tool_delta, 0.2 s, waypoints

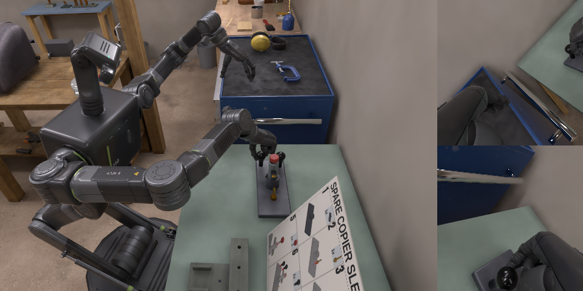R 111 724 811, 0 100 0, 90 0 44, 15, tips 14 26 125, 16 67 125, 7 45 69, -10 42 62, -22 41 55. L 39 559 1093, 0 100 0, -95 0 30, 96, tips 15 12 123, 21 -106 124, 4 -106 125, -13 -107 122, -28 -104 102. Base. Camera 1617, -4 64 77, 100 6 0

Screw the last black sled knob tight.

R500500498500500500501t501497500i499504500m500500499r500500500l500500500 L500500500500500500500 B500500500
